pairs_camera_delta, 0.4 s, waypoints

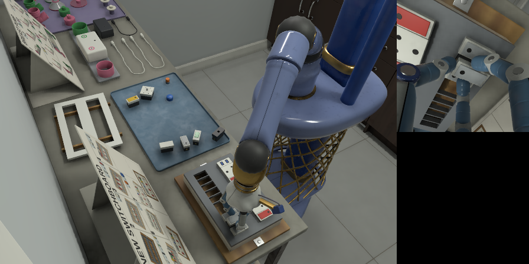R 108 223 947, -3 68 73, -89 32 -33, 22, tips 0 -17 146, 17 10 146, -16 10 146. Base. Camera 927, 5 -67 -74

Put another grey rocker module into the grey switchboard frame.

position x=+1 y=+1 z=+2 rotation rx=-0.2 ry=+0.3 rz=-0.2 grip=-15 thumb thumb_x=+0 thumb_y=+4 thumb_z=-1 index index_x=-11 index_y=-4 index_z=-5 middle middle_x=+10 middle_y=-3 middle_z=-4 | base forward=+0 left=+0 turn_left=+0.0
